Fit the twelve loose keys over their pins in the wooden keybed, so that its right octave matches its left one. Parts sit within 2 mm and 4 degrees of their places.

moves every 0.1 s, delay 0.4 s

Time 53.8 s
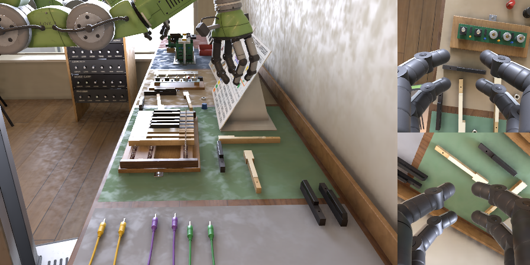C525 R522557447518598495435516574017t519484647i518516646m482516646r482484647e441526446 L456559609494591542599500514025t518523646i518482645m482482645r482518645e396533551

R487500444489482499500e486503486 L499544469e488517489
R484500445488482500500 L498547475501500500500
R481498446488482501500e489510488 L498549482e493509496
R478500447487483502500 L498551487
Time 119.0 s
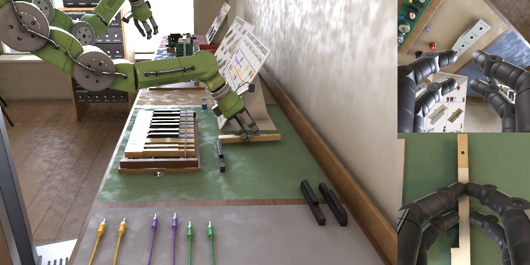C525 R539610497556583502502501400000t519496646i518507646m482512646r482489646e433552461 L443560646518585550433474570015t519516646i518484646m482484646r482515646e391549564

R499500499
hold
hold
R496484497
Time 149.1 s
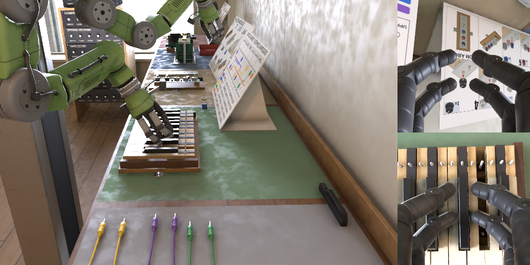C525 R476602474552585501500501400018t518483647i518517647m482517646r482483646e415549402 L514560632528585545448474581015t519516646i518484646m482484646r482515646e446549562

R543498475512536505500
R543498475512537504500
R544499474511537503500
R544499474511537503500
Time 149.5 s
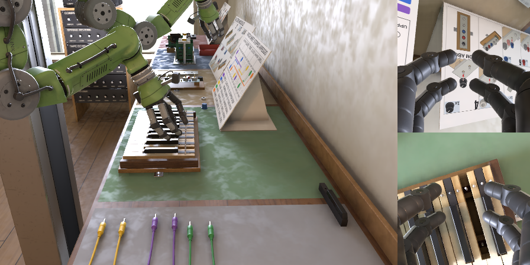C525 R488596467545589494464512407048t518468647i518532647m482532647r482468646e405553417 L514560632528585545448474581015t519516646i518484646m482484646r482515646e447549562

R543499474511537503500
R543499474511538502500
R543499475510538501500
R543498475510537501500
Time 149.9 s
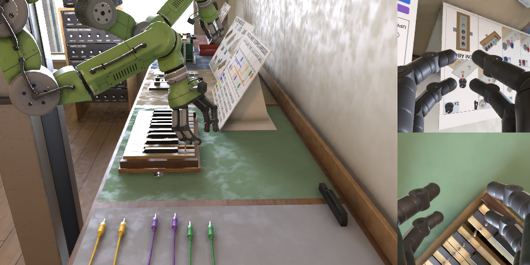C525 R506596456535593489422522441050t518467647i518533647m482533646r482467646e414558436 L514560632528585545448474582015t519516646i518484646m482484646r482515646e446549562

R542498475510537501500
R542499474510537501500
R542499474510537500500
R541499474509537500500
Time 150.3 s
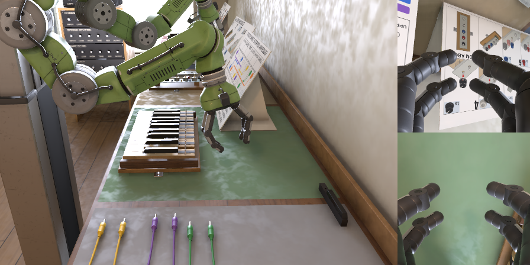C525 R524596446525596488403525494050t518467647i518533647m482533646r482467646e435560444 L514560632528585545448474582015t519516646i518484646m482484646r482515646e446549562

R541498475509537500500
R541498475509537500500
R540499475509537499500
R540499475509537499500
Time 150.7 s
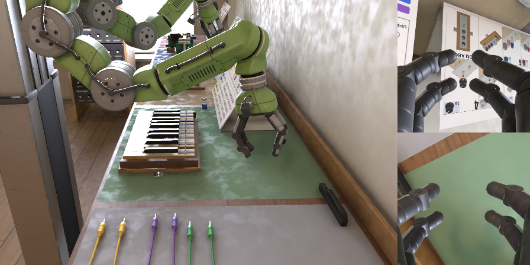C525 R541596435517598490414520548050t518467647i518533647m482533646r482467646e457557443 L514560632528585545448474582015t519516646i518484646m482484646r482515646e446549562

R540501475509537499500
R539507476508536499500
R536516479507533499500
R524523486505523498500
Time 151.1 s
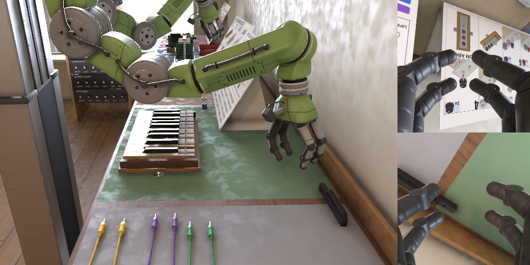C525 R558596426512599495452510587050t518467647i518533647m482533646r482467646e477550438 L514560632528585545448474582015t519516646i518484646m482484646r482515646e446549562

R511526493503512498500
R502518498
hold
R499501502
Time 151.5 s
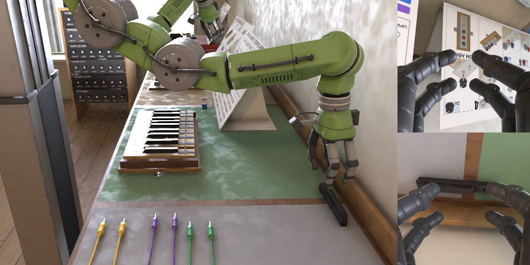C525 R573602417511599500495500600050t518467647i518533647m482533646r482467646e491541431 L515560632528585545448474581015t519516646i518484646m482484646r482515646e446549562

hold
R499500501
R499501500e500492500 Le499495499
R499508500
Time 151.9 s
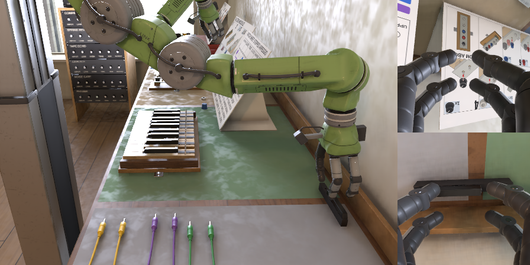C525 R574607417512599501499499600050t518467647i518533647m482533646r482467646e492542431 L514560632528585545448474581015t519516646i518484646m482484646r482515646e446549562

R498516501500499499500
R497521501
R499518501
R500513500
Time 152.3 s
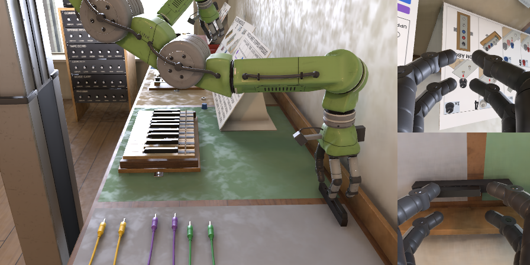C525 R574608417512599501499500600050t518467647i518533647m482533646r482467646e492540431 L515560632528585545448474581015t519516646i518484646m482484646r482515646e446548562

R499508500500500500500
R499503499
hold
hold
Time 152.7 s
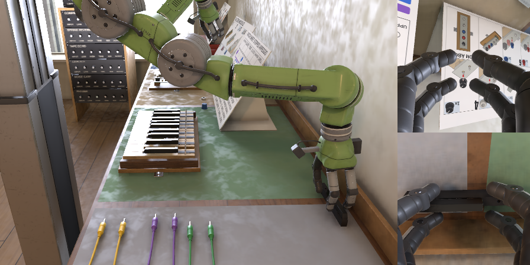C525 R574616417512599501498499600050t518467647i518533647m482533646r482467646e492540431 L514560632528585545448474581015t519516646i518484646m482484646r482515646e446548562

hold
R499499500
R498499500
R496499500
R493499500
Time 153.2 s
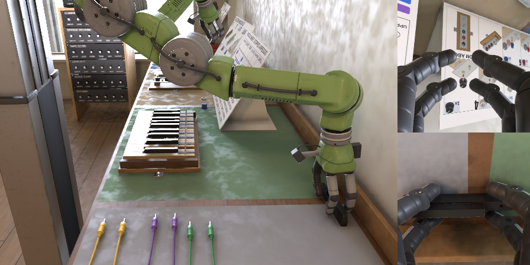C525 R574617417512599501498500600050t518467647i518533647m482533646r482467646e493540431 L514560632528585545448474581015t519516646i518484646m482484646r482515646e446548562

R489500500
R486500499
R484499499
R484499499
R485499499
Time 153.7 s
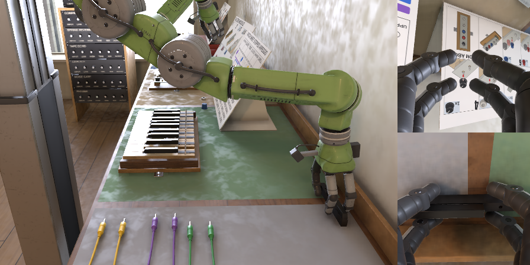C525 R572617417512599501498500600050t518467647i518533647m482533646r482467646e490542431 L514560632528585545448474581015t519516646i518484646m482484646r482515646e446548562

R486500500
hold
R498499500
R501496499
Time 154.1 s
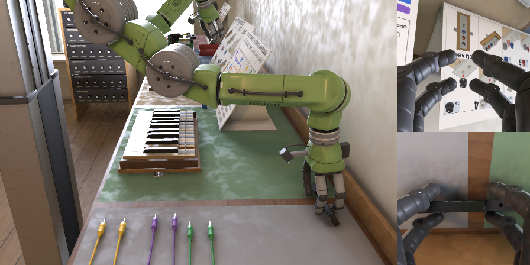C525 R566617417513599501498500600050t518467647i518533647m482533646r482467646e483548432 L514560632528585545448474581015t519516646i518484646m482484646r482515646e446548562

R501492500
R501481500
R499472501
R499478500
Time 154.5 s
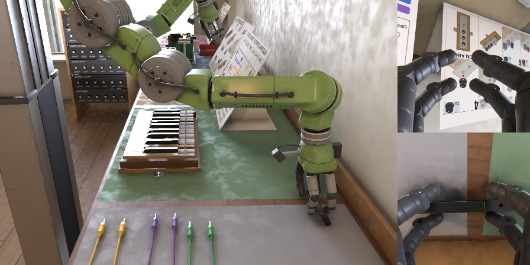C525 R564617417512599501498500600050t518467647i518533647m482533646r482467646e482549432 L514560632528585545448474581015t519516646i518484646m482484646r482515646e446548562

R499491500
hold
hold
hold
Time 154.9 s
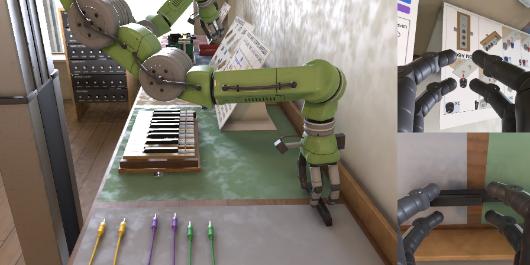C525 R564609417513599501498500600050t518467647i518533647m482533646r482467646e482548432 L514560632528585545448474581015t519516646i518484646m482484646r482515646e446548562

hold
R499485500500499500500t500506500i500494500m500495500r500505500
R499471499499496500500t500511500i500489500m500489500r500511500
R500469498498486500500t500504499i500493499m500493499r500507499
